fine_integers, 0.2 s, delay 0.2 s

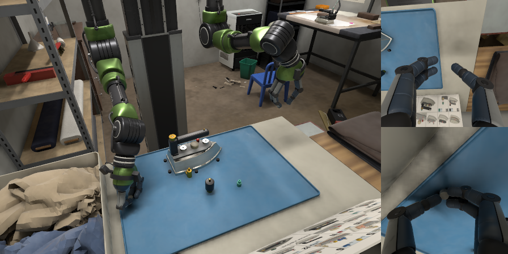R 473 -253 805, 0 0 -100, -81 58 0, 7, tips 0 -13 129, 12 13 131, -12 9 129. L 419 329 993, 0 0 -100, 15 99 0, 25, tips 0 22 145, 12 -21 147, -12 -21 146. Base. Camera 975 -220 1419, -76 26 -59, 36 93 -4
47336,-25308,80535,14364,-27938,-14,737,0,-1350,12860,1151,1269,13107,-1152,926,12882,41902,32878,99339,2410,31308,-74,2549,0,2191,14545,1152,-2065,14661,-1151,-2072,14626,0,0,0

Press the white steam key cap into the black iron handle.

47278,-25267,83421,14366,-27943,-13,0,0,-1103,12716,1151,784,12916,-1151,980,12885,41904,32880,99332,2410,31310,-75,2554,0,2175,14524,1152,-2070,14652,-1152,-2031,14633,1,0,-2
